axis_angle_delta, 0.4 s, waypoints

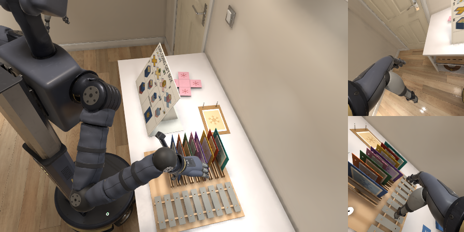R 126 -570 192, 0 0 -100, 83 -56 0, 96, tips 15 -12 123, 21 106 124, 4 106 125, -13 107 122, -28 104 102. L 318 372 343, 0 0 -100, -100 0 0, 96, tips 15 12 123, 21 -106 124, 4 -106 125, -13 -107 122, -28 -104 102. Base. Camera -242 -707 1002, 54 33 -78, 58 -81 6

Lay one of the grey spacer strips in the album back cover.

right position: 0.1 0.1 0.0; rotation: -0.69 0.72 0.03 0.1; thumb: 0.0 0.0 0.0; index: 0.0 0.0 0.0; middle: 0.0 0.0 0.0; ring: 0.0 0.0 0.0; little: 0.0 0.0 0.0
left position: 0.0 0.1 0.0
base: 0.0 0.0 -6.0
